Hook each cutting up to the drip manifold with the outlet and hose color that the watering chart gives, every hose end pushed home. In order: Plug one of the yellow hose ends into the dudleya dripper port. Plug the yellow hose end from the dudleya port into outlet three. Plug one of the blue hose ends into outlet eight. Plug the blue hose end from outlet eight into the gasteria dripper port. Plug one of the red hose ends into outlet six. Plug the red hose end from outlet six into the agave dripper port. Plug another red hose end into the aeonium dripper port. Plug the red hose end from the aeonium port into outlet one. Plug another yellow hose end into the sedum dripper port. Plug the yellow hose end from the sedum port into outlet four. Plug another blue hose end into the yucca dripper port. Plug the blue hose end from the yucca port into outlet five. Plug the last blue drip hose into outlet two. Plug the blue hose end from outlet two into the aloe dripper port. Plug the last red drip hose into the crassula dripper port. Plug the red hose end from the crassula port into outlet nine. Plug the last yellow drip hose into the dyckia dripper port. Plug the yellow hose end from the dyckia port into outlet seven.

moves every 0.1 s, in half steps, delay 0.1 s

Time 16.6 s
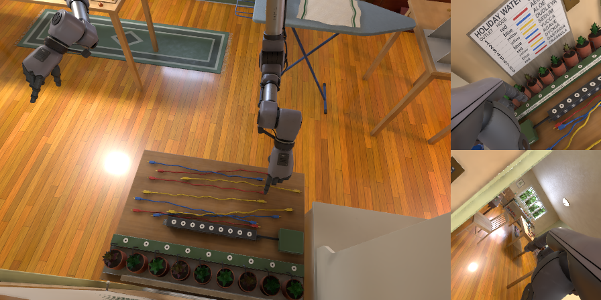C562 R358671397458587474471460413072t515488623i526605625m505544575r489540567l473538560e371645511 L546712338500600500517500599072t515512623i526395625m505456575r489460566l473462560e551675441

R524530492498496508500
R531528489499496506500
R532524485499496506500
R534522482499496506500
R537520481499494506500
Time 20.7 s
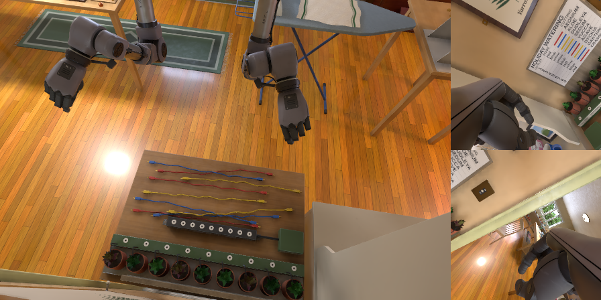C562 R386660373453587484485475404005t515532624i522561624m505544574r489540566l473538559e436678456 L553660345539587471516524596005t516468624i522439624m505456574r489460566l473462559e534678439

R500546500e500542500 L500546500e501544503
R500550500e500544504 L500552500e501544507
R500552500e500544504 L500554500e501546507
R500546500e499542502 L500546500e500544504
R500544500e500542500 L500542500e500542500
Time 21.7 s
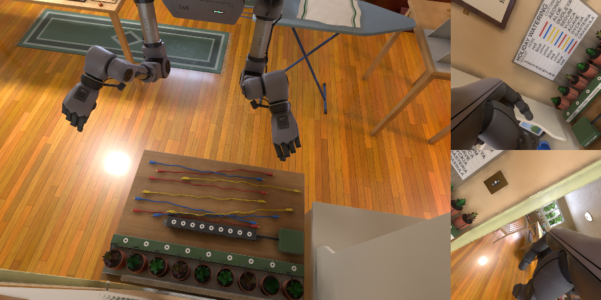C562 R386685373453587484485475404011t515528625i522565626m505544574r489540566l473538559e436703457 L553685345539587471516525596010t515472625i522436625m505456574r489460566l473462559e535703441

R500544500e499542497 L500544500e500544500
R500546500e500544500 L500546500e499544502
R500544500e500542500 L500544500e500544500
R500540500e499542497 L500540500e499542497
R500542500e499542497 L500542500e500542500
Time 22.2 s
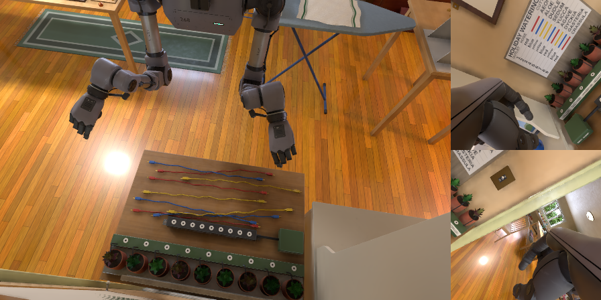C562 R386696373453587484485475404011t515528625i522565626m505544574r489540566l473538559e437712457 L553696345539587471516524596010t515472625i522436625m505456574r489460566l473462559e535712441

R500542500e500542500 L500542500e500542500
R499542502e499542497 L500542500e500542500
R500542500e500542500 L500542500e500542500
R500542500e501542498 L500542500e500542500
R502544501e501542498 L500544500e500544500
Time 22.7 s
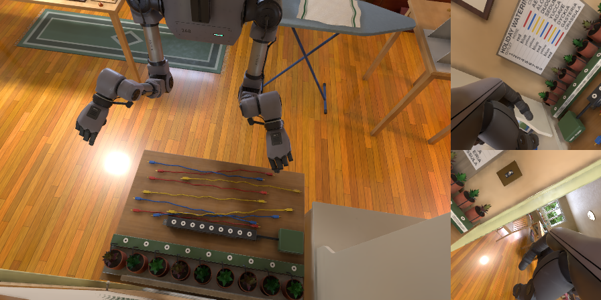C562 R386708373453587484485474405011t515528625i522565626m505544574r489540566l473538559e436726457 L553708345539587471516525596010t515472625i522436625m505456574r489460566l473462559e535726441

R500544500e500542500 L500542500e500542500
R500542500e499542497 L500540500e500542500
R500542500e499542497 L500540500e500542500
R500542500e499542497 L500542500e500542500
R500544500e500542500 L500546500e501544503
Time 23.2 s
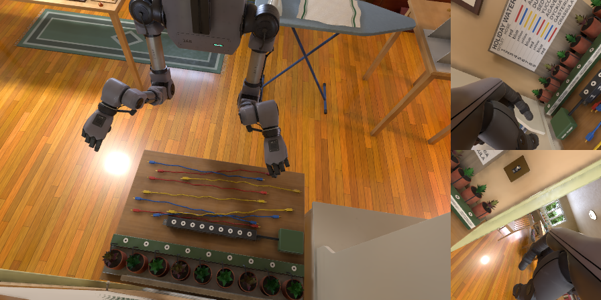C562 R386720373453587484485475404011t515528625i522565626m505544574r489540566l473538559e437737457 L553719345539587471516525596010t515472625i522436625m505456574r489460566l473462559e535737440

R500542500e499542497 L500542500e500542500
R500542500e499542497 L500542500e500542500
R500542500e498542499 L500542500e500542500
R500544500e500542500 L500544500e499544502
R500542500e499542497 L500542500e500542500
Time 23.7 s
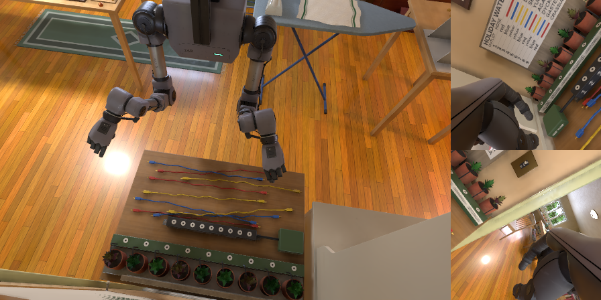C562 R386731373453587484485475404011t515528625i522565626m505544574r489540566l473538559e436748457 L553731345539587471516524596010t515472625i522436625m505456574r489460566l473462559e535749440

R500540500e499542497 L500540500e500542500
R500538500e498540495 L500538500e499542497
R500532500e498540490 L500532500e497540492
R500526500e498532490 L500526500e497534492
R500518500e500520496 L500518500e500522496
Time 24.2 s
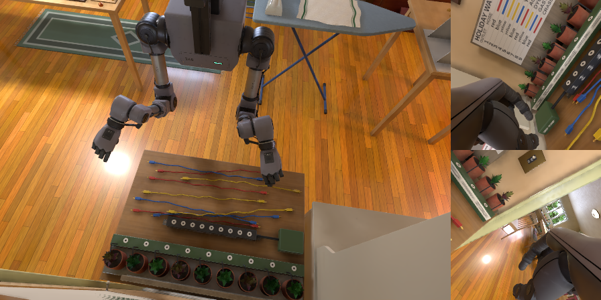C562 R386741373453587484485475404011t515528625i522565626m505544574r489540566l473538559e436759456 L553741345539587471516524596010t515472625i522436625m505456574r489460566l473462559e534759439

R500510500e501508498 L500510500e500510500
hold
hold
hold
B497501500
B487504500
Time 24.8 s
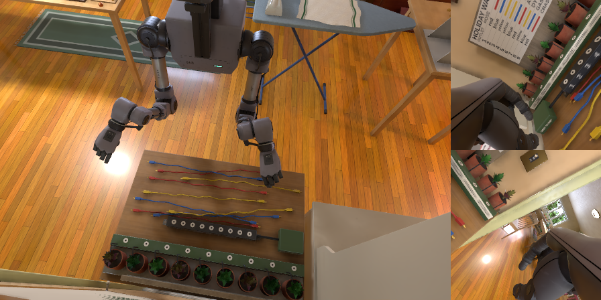C562 R386743373453587484485475404011t515528625i522565626m505544574r489540566l473538559e437760456 L553742345539587471516524596010t515472625i522436625m505456574r489460566l473462559e534760439

B473509500
B460514499
B450517499
B446518499
R500500500500500500500 L500500500 B446518499
